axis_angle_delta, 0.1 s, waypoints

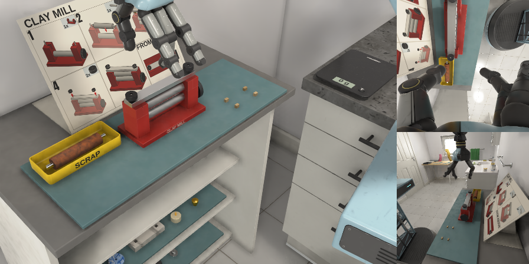R 666 90 269, 0 0 -100, -99 12 0, 79, tips 0 -52 176, 30 123 158, 0 50 178, -30 121 161. Camera 101 723 736, 44 -64 -63, -82 -57 1

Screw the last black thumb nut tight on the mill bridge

done
